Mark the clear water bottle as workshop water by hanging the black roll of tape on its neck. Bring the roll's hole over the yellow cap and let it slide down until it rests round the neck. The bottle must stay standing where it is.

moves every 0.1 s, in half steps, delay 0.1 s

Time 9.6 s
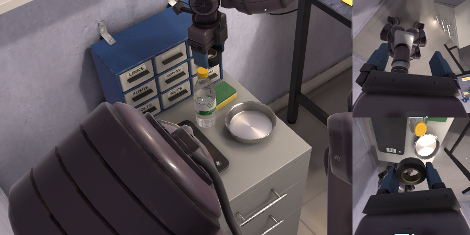C548 R498711491500600499560501580060e580648469 L486680337500600500520500598094e485562289

R478502554
R487504536
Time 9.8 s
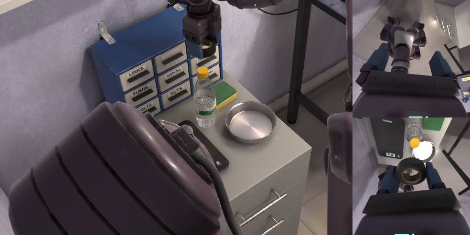C548 R496711496500600499560501580060e578649469 L486680337500600500520500598094e485562289

R493502518
R495502509
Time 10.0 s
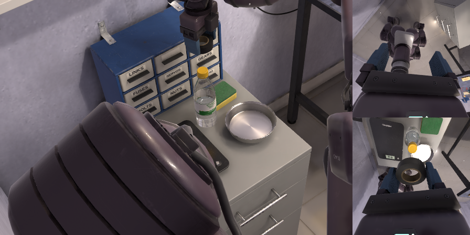C548 R495712499500600499560501580060e575651469 L486680337500600500520500598094e485562289

hold
hold
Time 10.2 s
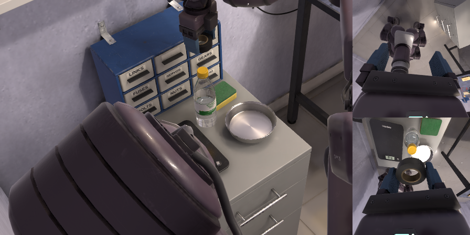C548 R494712500500600499560501580060e574651469 L486680337500600500520500598094e485562289

hold
hold
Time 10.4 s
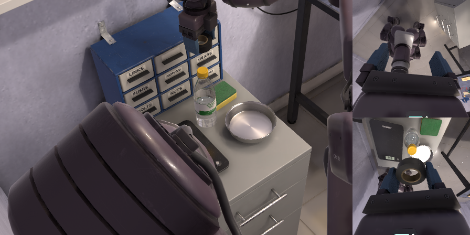C548 R494712500500600500560500580060e574652469 L486680337500600500520500598094e485562289

R499516502
R498536503
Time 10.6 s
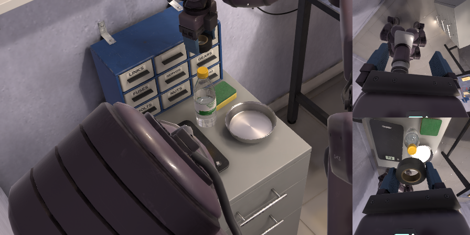C548 R494713500500600500560500580060e574652469 L486680337500600500520500598094e485562289

R498556503
R499562504
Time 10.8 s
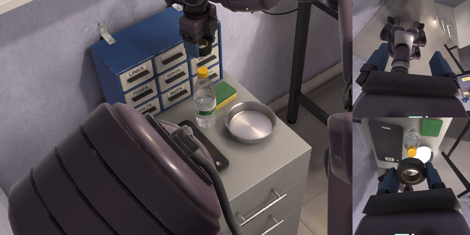C548 R494717500500600499560501580060e573654469 L486680337500600500520500598094e485562289

R498560503
R497554500
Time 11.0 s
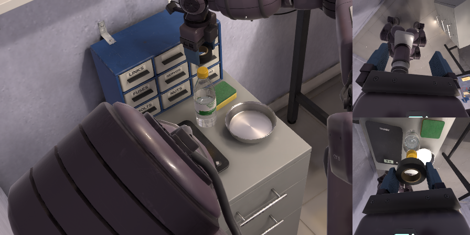C548 R494723500500600499560501580060e573658469 L486680337500600500520500598094e485562289

R498542499
R501532498
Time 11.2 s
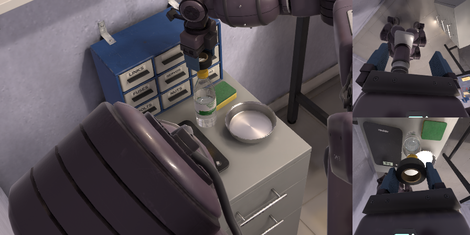C548 R493729500500600499560500580060e571662468 L486680337500600500520500598094e485562289

R500522500
R502516501
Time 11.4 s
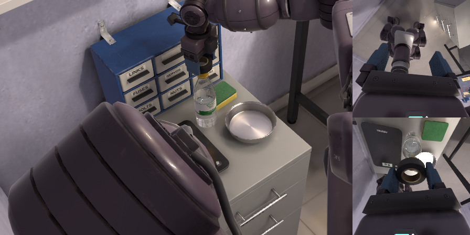C548 R493732500500600499560501580060e571664468 L486680337500600500520500598094e485562289

R502510501
R501508498
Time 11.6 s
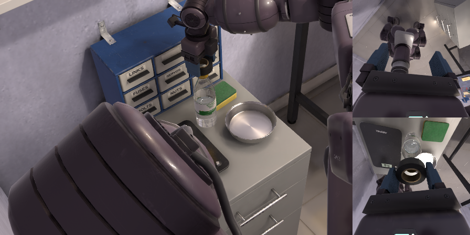C548 R494733500500600500560500580060e571665467 L486680337500600500520500598094e485562289

hold
hold
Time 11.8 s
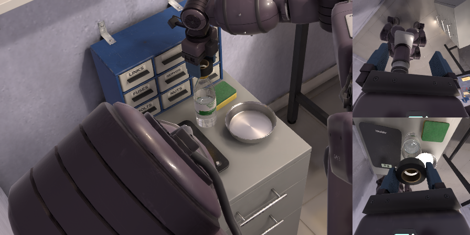C548 R494734500500600500560500580060e571666467 L486680337500600500520500598094e485562289

hold
R500500500
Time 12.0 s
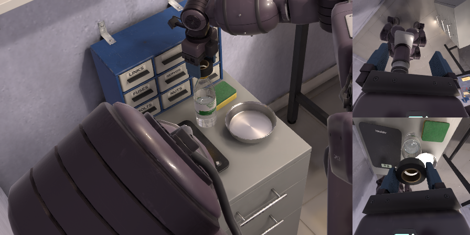C548 R494734500500600500560500580060e571666467 L486680337500600500520500598094e485562289

R500502503
R502506504
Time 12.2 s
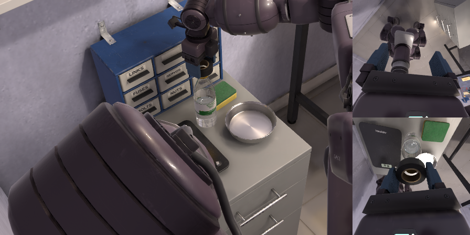C548 R494734500500600500560500580060e571666467 L486680337500600500520500598094e485562289

R502508501
R500510500
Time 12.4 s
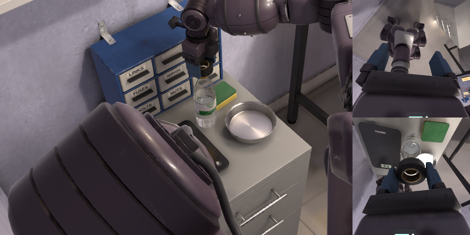C548 R494735501500600499560501580060e571667467 L486680337500600500520500598094e485562289

R498512499
R498512499
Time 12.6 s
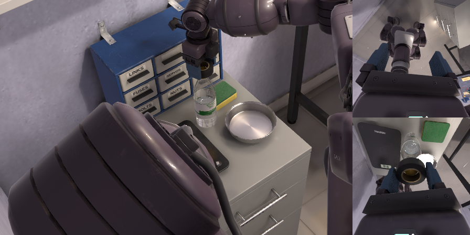C548 R494736501500600499560501580060e570668467 L486680337500600500520500598094e485562289

R500512500
R502510501
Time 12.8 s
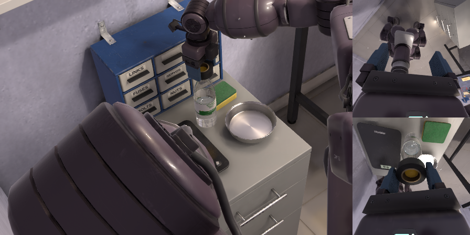C548 R494737500500600499560501580060e570668467 L486680337500600500520500598094e485562289

R500510500
R500510500
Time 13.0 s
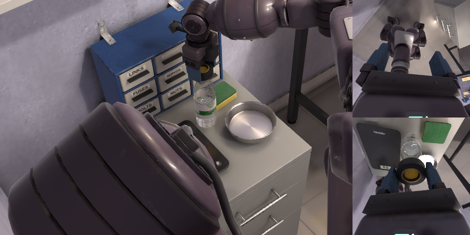C548 R494738501500600500560501580060e570669467 L486680337500600500520500598094e485562289

R500512500
R500512500
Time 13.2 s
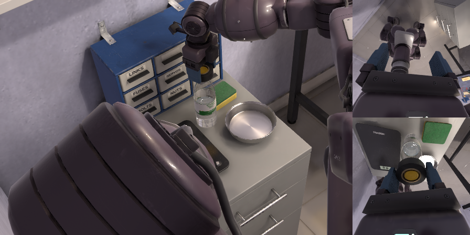C548 R494739501500600500560500580060e570669466 L486680337500600500520500598094e485562289

R500512500
R499512502
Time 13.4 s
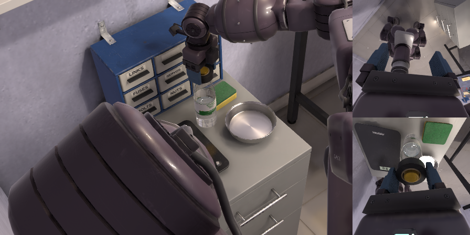C548 R494741501500600500560500580060e570670466 L486680337500600500520500598094e485562289

R500510500
R500510500
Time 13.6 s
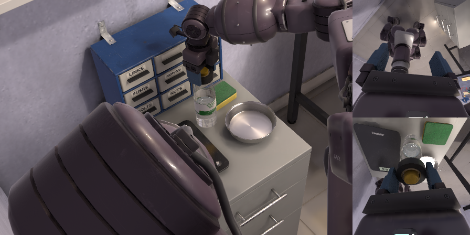C548 R494742501500600500560500580060e569671466 L486680337500600500520500598094e485562289

R501512498
R500512500
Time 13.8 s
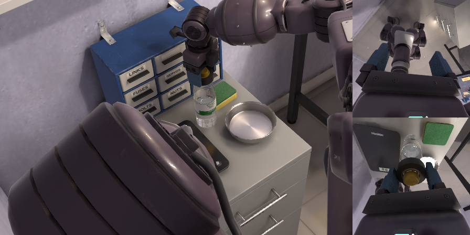C548 R494743501500600500560500580060e569672466 L486680337500600500520500598094e485562289

R500512500
R499508502
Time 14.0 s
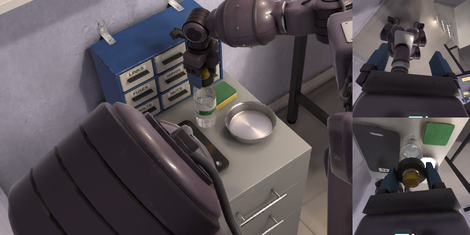C548 R494744501500600499560501580060e569672465 L486680337500600500520500598094e485562289

R500504500
hold
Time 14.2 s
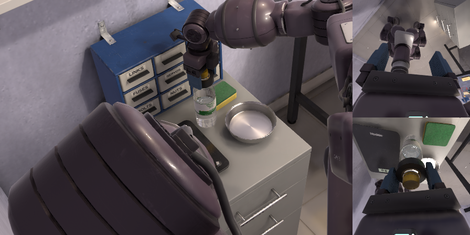C548 R494745501500600499560501580060e569673465 L486680337500600500520500598094e485562289

hold
hold
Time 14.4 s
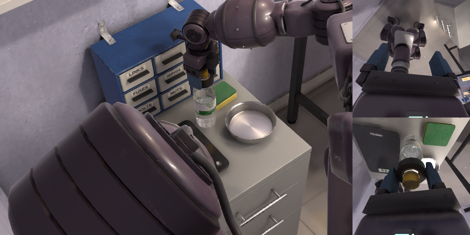C548 R494745501500600500560500580060e569673465 L486680337500600500520500598094e485562289

R500502500500500500523
hold
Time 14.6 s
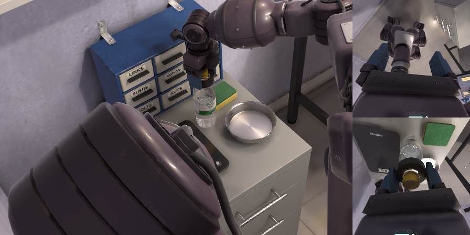C548 R494745501500600500560500580060e569673465 L486680337500600500520500598094e485562289

hold
hold
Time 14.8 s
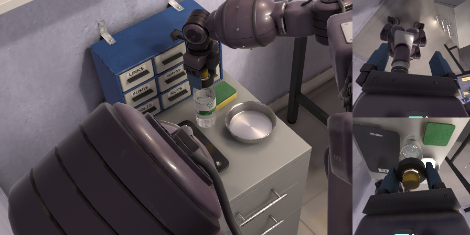C548 R494745501500600500560500580073e569673465 L486680337500600500520500598094e485562289

hold
R500498500
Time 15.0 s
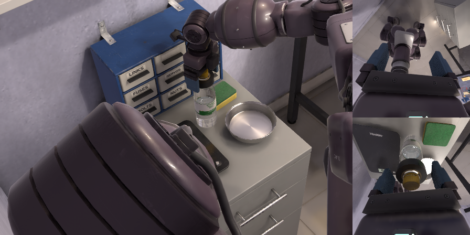C548 R494745501500600499560500580083e569673465 L486680337500600500520500598094e485562289

R502486501
R502466501
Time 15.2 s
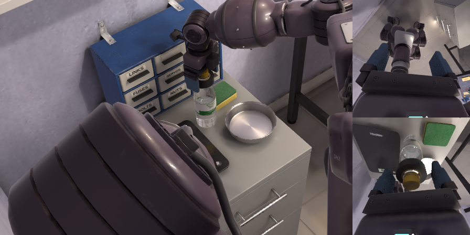C548 R494744501500600499560501580083e569673465 L486680337500600500520500598094e485562289

R503438500
R502410494e519438515
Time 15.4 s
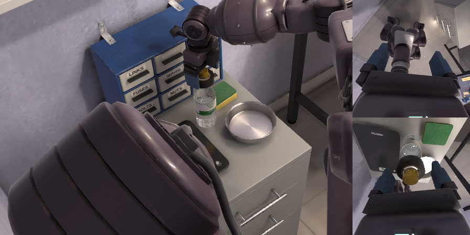C548 R494739501500600500560501580083e570669466 L486680337500600500520500598094e485562289

R509402482e529424515
R521408458
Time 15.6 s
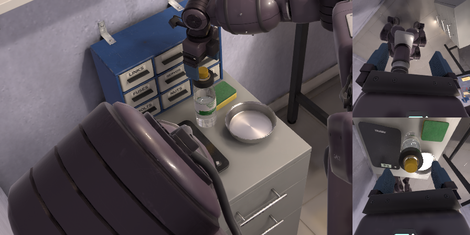C548 R494731500499600500560500580083e571665467 L486680337500600500520500598094e485562289

R534432435
R538454423
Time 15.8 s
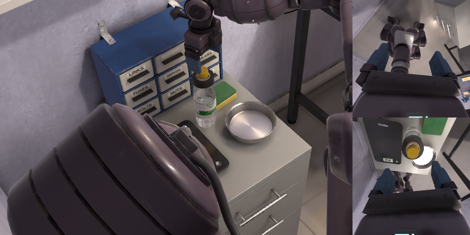C548 R498720493500600500560500580083e579653469 L486680337500600500520500598094e485562289

R540478424
R534488435
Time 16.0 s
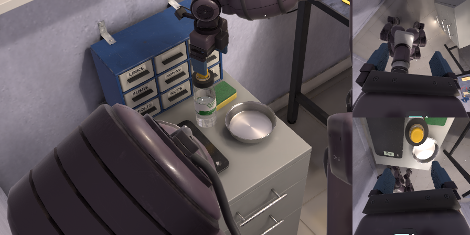C548 R501718487500600500560500580083e581649469 L486680337500600500520500598094e485562289

R522494456
hold
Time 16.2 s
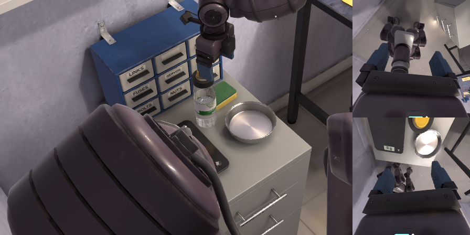C548 R504717480500600500560500580083e587645468 L486680337500600500520500598094e485562289

hold
R500500500
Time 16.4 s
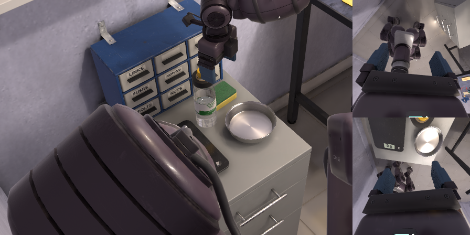C548 R505717479500600500560500580083e587644468 L486680337500600500520500598094e485562289

hold
hold
